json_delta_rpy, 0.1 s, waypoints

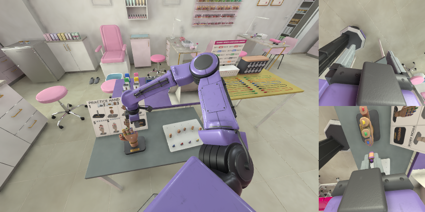R 486 -210 260, -1 -1 -100, 87 -49 0, 15. L 299 440 370, 0 0 -100, 99 12 0, 94. Head -42 45. Camera 111 -54 801, 53 -47 -71, -67 -74 0

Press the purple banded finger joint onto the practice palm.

{"right": {"position": {"x": 6.4, "y": 13.1, "z": -16.0}, "rotation": {"roll": 0.7, "pitch": -0.3, "yaw": 0.4}, "grip": 0.00}, "left": {"position": {"x": 0.0, "y": -0.4, "z": 0.1}, "rotation": {"roll": 0.0, "pitch": 0.0, "yaw": 0.2}}, "head": {"pan": 0.8, "tilt": 0.2}}
